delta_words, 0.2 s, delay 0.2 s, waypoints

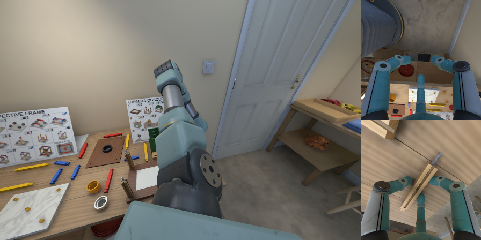R 94 605 470, 0 100 0, 96 0 27, 42, tips 0 -30 146, 25 14 146, -25 15 146. L -480 438 -178, 0 100 0, -64 0 -77, 49, tips 0 33 147, 28 -16 146, -28 -16 147. Base. Head -80 35. Camera 621, 0 57 82, 100 0 0

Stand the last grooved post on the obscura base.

R right 0 close 9t500504500i496498500m505497500 L down 1 tipaway 0 close 1t500501500i500500499m500500500 B499500499 E504501
